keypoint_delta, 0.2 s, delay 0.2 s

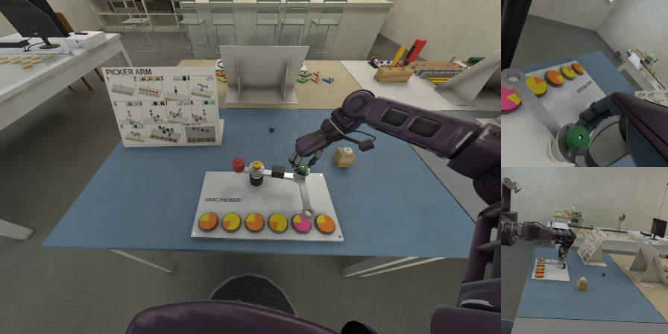R 157 387 318, 0 100 0, -98 0 -18, 23, tips 13 21 104, 20 57 105, 6 56 105, -8 34 52, -17 33 47. Base. Camera 512, 0 78 63, 100 0 0

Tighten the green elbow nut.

R500500500486499485519500514t502520494i499490497m499490496r500500497l500500498 B500500500
